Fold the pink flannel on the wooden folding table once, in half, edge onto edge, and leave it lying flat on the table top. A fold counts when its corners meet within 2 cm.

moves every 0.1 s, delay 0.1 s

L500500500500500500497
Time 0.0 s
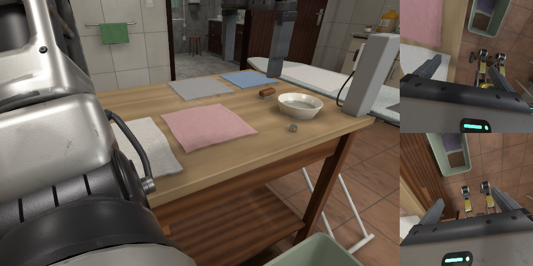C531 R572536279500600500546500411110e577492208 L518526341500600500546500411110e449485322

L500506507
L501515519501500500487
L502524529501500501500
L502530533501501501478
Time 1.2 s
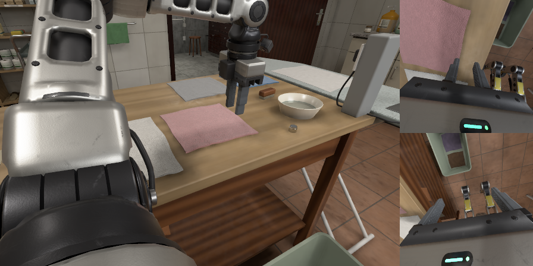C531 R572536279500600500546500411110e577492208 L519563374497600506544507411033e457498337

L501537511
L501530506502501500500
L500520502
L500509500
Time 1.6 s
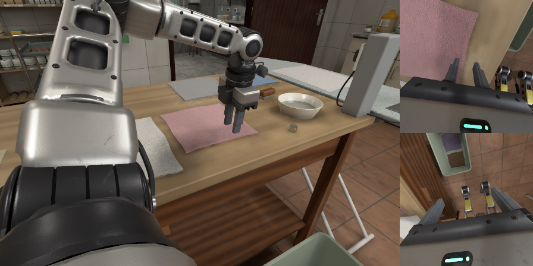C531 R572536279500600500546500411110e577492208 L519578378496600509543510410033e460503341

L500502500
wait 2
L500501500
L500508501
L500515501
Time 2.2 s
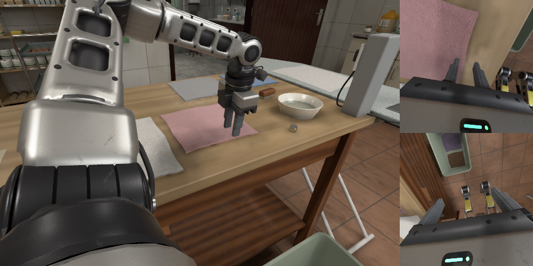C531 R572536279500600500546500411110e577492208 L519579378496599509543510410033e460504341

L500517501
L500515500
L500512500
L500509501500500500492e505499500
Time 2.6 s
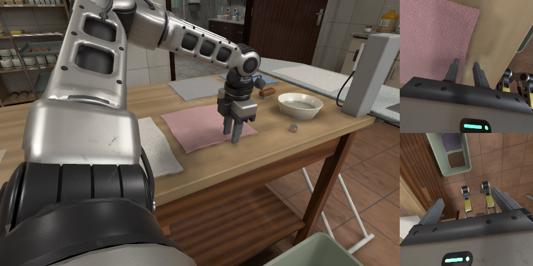C531 R572536279500600500546500411110e577492208 L519586378496599509543510410033e461507343

L500504502e504498500
L498503504501500501489e501501501
L497502505e499502501
L497502504500500500492e499502500
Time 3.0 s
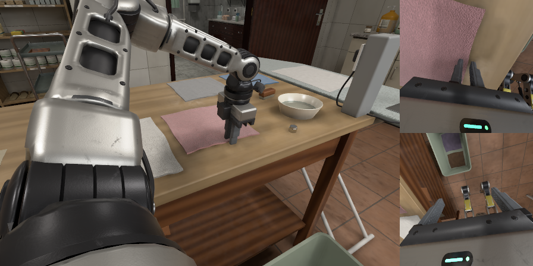C531 R572536279500600500546500411110e577492208 L519588379495599510543511410017e462507343

L497502505
L497503505
L498503504500500500495
L498503503
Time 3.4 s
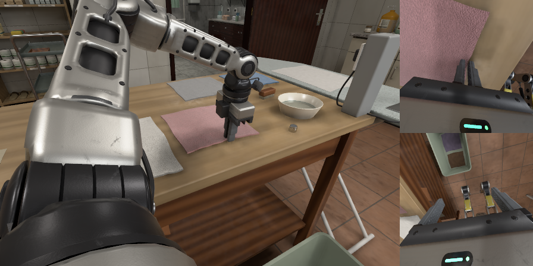C531 R572535279500600500546500411110e577492208 L518587381496599510542511410009e462507343

L498505501
hold
L498504500
L498503500499500501490
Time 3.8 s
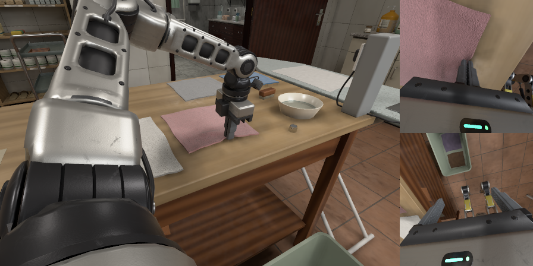C531 R572535279500600500546500411110e577492209 L518587382496599510542511410003e461507343

L498498499
L499492499
L497486503498500499500
L495482510497500498500
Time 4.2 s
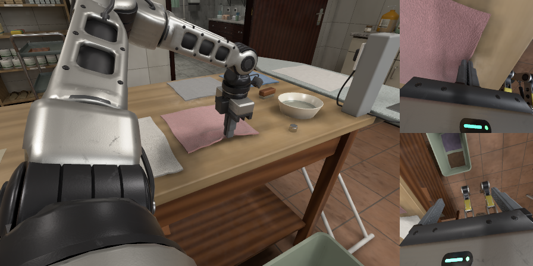C531 R572535279500600500546500411110e577492208 L518584381496599509542510410003e461506343

L492486516497500499500
L491490520497500499500
L490494523
L489497524501500501500
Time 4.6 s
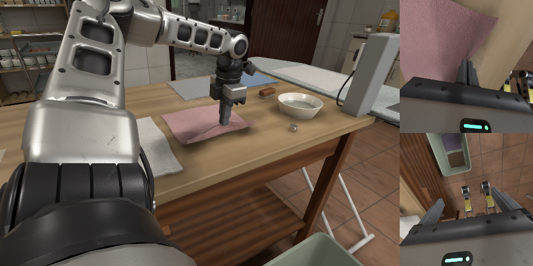C531 R572535279500600500546500411110e577492208 L514579389498600505543505410003e459508343

L489499524507500504500
L489499524512500506500
L489500523514500506500
L490501521513500505500e504492498
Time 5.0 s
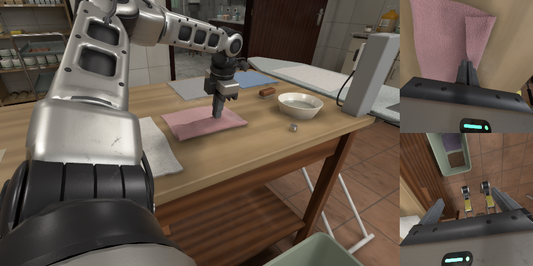C531 R572535279500600500546500411110e577492208 L509578399492598516542518411003e461508344

L494500514509500503500
L498500505504500502500
hold
hold
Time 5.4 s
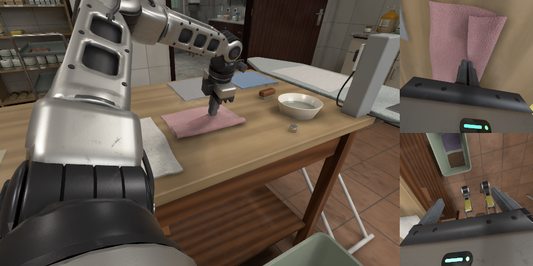C531 R572536279500600500546500411110e577492208 L507579404487596526541529414003e462506343

L500500500
hold
L499500502501500500500
L496501509504500502500
L492501518507500504500
L488502526508500504500
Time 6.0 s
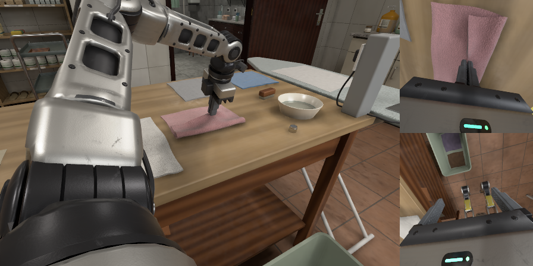C531 R572536279500600500546500411110e577492208 L506579405487595528541531414003e463506343

L486503530507501503500
L486504529505501502500
L488505527504500502500
L490506522503500501500
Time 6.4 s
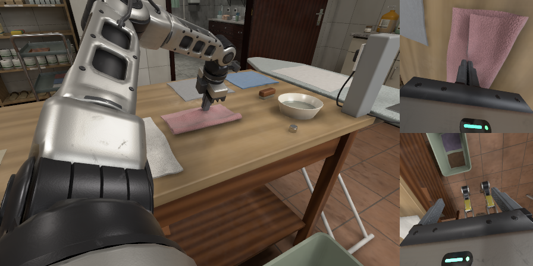C531 R572536279500600500546500411110e577492208 L501580417482591537538541417003e465509345

L491507518
L493505514
L496504509501500500500
L499502505
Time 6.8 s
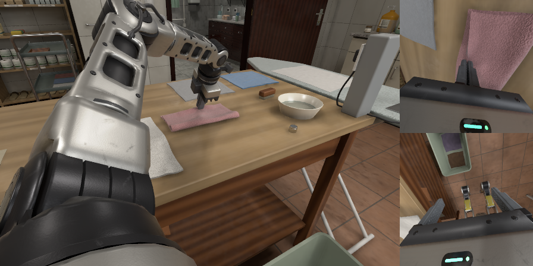C531 R572536279500600500546500411110e577492208 L497583425482590539538543418003e467513347

hold
L500500500
hold
L500500500500500500513
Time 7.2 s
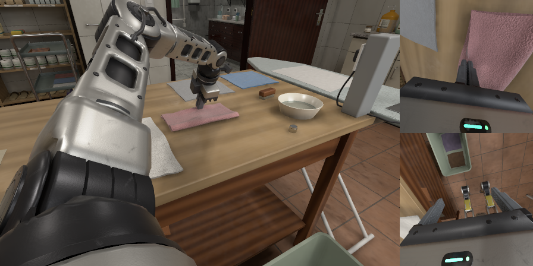C531 R572536279500600500546500411110e577492208 L496583427482590540538544418003e468514347

L500499500
L500499500500500501511
L500497500
L500494500500500500507
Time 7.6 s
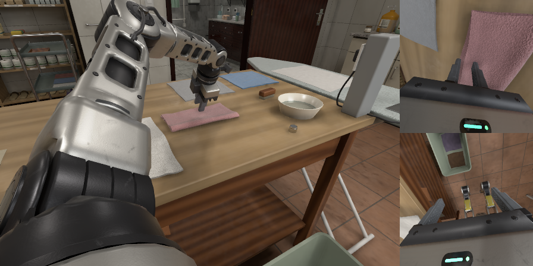C531 R572536279500600500546500411110e577492208 L496583427481590540538544418027e468514347

L500487501
L499481501500500500513
L500473500
L501468496500500500504
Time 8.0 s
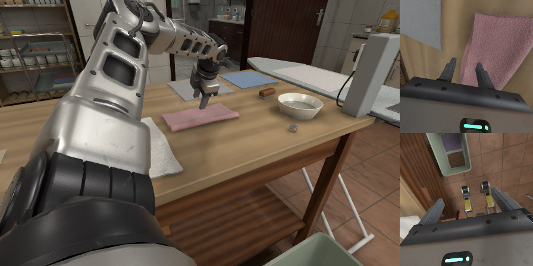C531 R572536279500600500546500411110e577492208 L496578427482590540538544418047e468512346

L504465492e498483492
L506464488
L506468486
L506475486
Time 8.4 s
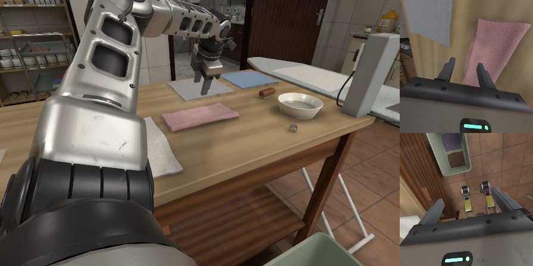C531 R572536279500600500546500411110e577492208 L498563424482590540538544418051e466506343

L504486491
L502494497
hold
hold
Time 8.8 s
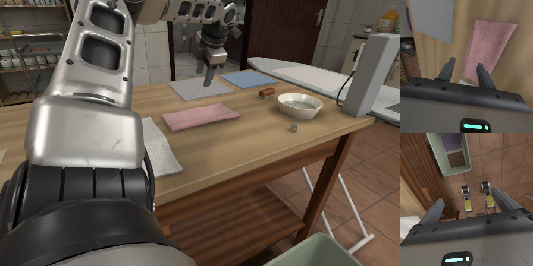C531 R572536279500600500546500411110e577492208 L499556420482590540538544418051e465502341

hold
hold
hold
hold
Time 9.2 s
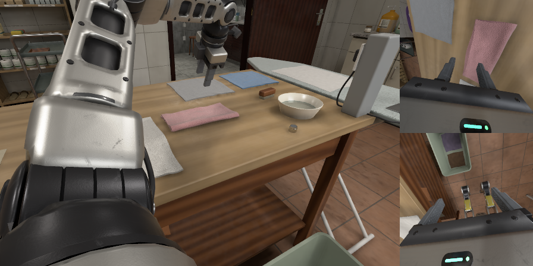C531 R572536279500600500546500411110e577492208 L500556420482590540538544418051e465502341

hold
hold
hold
hold
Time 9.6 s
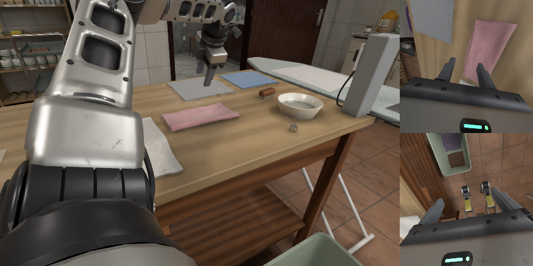C531 R572536279500600500546500411110e577492208 L500556420482590540538544418051e465502341

done
